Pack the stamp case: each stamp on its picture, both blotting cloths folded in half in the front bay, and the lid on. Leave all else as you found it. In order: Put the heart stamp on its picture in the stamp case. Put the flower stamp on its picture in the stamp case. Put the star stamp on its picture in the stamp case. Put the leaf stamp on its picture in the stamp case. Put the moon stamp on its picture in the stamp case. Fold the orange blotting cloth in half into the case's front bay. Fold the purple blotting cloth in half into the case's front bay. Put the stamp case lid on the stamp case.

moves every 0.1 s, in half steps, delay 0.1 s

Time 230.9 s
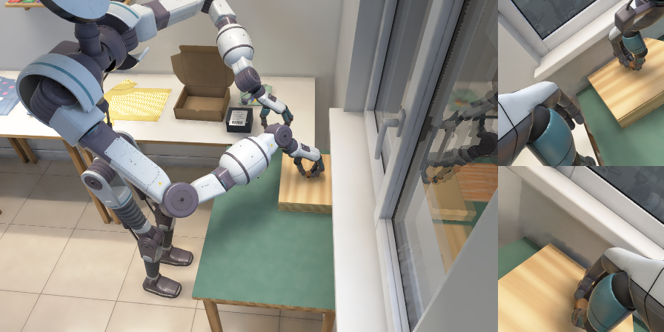C546 R544797528504600500600496496016t521540652i530575654m505577654e426748455 L513783586500600500401500515060t522482653i529402654m506402654e447676686

R498514500
Ri500501500
Rt500499500m501500500
Rt500499500i500501500m500501500
Rt500494500i500506500m500506500
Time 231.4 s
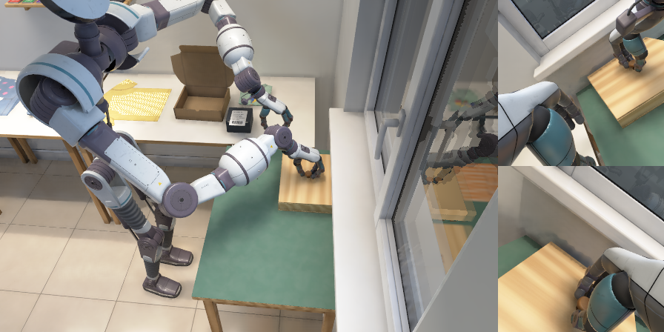C546 R544799528504600500600496496020t521537653i530577654m506579655e426749455 L513783586500600500401500515060t522482653i529402654m506402654e447676686

Rt500490500i500512500m500510499
Rt500489500i500513500m500511499
Rt500489500i499512500m500510500
Ri499506501
hold
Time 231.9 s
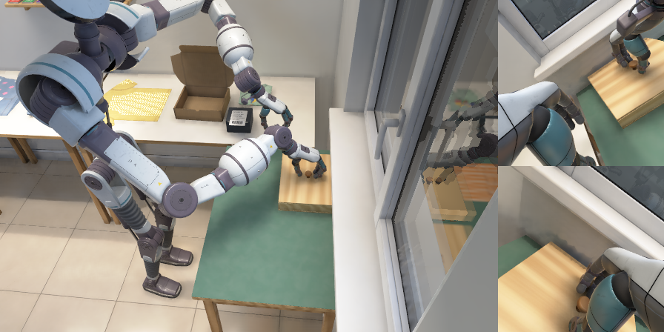C546 R544799528504600500600496496048t521524653i530593654m506593654e426749455 L513783586500600500401500515060t522482653i529402654m506402654e447676686

hold
hold
hold
R500500498
hold
hold
